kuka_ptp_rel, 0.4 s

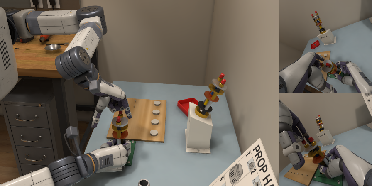R joints 14 44 -29 107 87 -25 28, 537 -107 864, 5 93 -36, 99 -1 12, 7, tips 22 32 124, 17 64 125, 7 44 73, -10 40 64, -22 40 58. L joints 97 -6 -93 82 68 -105 119, 518 -109 957, -4 -3 -100, -82 -57 5, 71, tips 15 12 123, 15 -104 124, 7 -44 74, -10 -40 66, -22 -39 59. Torso joints 629. Base. Camera 677 -840 1475, -9 86 -50, 99 11 1

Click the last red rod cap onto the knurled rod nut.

R: GRIP(9.2)
L: GRIP(71.3)
L: SET_middle({middle_x -1.2, middle_y 1.3, middle_z 0.8})
